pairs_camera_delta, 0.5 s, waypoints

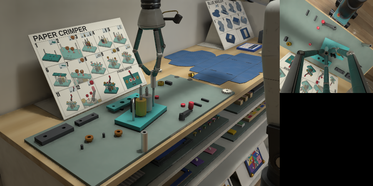R 41 -69 986, 4 92 39, -63 33 -71, 13, tips 0 -14 199, 12 7 199, -9 5 199. Base. Camera 485, -1 -92 -40

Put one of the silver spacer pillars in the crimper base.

position x=+0 y=+18 z=+8 rotation rx=+0.0 ry=+0.2 rz=+0.1 grip=-13 thumb thumb_x=+0 thumb_y=+8 thumb_z=-2 index index_x=-8 index_y=-5 index_z=-3 middle middle_x=+8 middle_y=-8 middle_z=-4 | base forward=+0 left=+1 turn_left=+0.0
